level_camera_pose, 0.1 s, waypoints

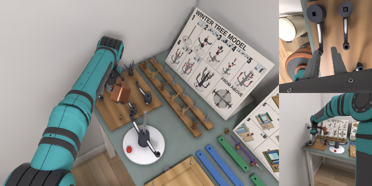R -147 847 620, -19 98 -10, 78 21 59, 25. Base. Camera 925, 0 81 58, 100 0 0
R463712405481598490578521559025 B500500500

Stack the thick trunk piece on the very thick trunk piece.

R453716410488599501585510551025
